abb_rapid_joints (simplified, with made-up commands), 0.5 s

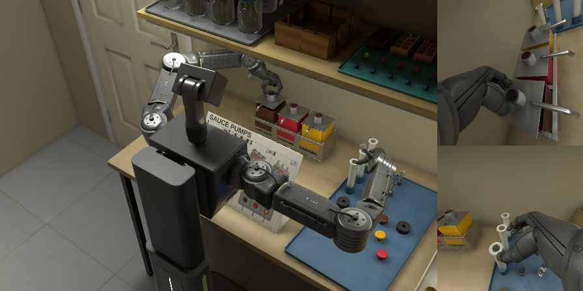R joints 97 97 -102 110 110 -33 31, 483 -374 199, 18 69 -71, 97 -25 0, 48, tips 13 9 105, 20 70 106, 5 69 105, -9 34 55, -18 33 50. L joints 102 34 -104 76 110 -49 -11, 629 107 196, -3 -2 -100, -67 74 0, 28, tips 11 -16 104, 19 -56 105, 5 -57 105, -8 -36 47, -18 -35 43. Torso joints 734. Base. Camera -767 -805 1391, 56 50 -66, 62 -78 -6
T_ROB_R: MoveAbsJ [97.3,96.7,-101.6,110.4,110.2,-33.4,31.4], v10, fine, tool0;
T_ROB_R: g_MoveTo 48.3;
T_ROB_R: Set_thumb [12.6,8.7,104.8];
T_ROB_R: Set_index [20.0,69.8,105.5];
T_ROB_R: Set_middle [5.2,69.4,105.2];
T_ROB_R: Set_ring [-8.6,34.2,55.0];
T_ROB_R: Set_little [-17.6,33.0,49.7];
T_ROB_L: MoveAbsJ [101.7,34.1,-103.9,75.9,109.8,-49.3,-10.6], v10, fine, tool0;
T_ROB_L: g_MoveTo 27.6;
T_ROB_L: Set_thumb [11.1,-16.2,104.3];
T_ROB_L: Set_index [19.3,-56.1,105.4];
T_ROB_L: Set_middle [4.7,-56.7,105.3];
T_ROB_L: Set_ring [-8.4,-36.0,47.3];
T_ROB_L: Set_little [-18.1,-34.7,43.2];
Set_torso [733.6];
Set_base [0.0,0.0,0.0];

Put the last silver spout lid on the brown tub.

T_ROB_R: g_MoveTo 48.8;
T_ROB_R: Set_thumb [12.6,8.8,104.8];
T_ROB_R: Set_index [20.0,70.0,105.5];
T_ROB_R: Set_middle [5.2,69.4,105.1];
T_ROB_R: Set_ring [-8.6,34.3,54.3];
T_ROB_R: Set_little [-17.3,32.9,49.7];
T_ROB_L: MoveAbsJ [101.7,34.6,-104.2,76.7,109.4,-48.5,-7.4], v10, fine, tool0;
T_ROB_L: g_MoveTo 13.2;
T_ROB_L: Set_thumb [13.4,-43.8,95.5];
T_ROB_L: Set_index [17.7,-42.3,101.1];
T_ROB_L: Set_middle [4.9,-43.0,99.2];
T_ROB_L: Set_ring [-8.6,-35.4,46.9];
T_ROB_L: Set_little [-17.8,-34.7,43.2];
Set_base [-0.1,0.0,0.0];
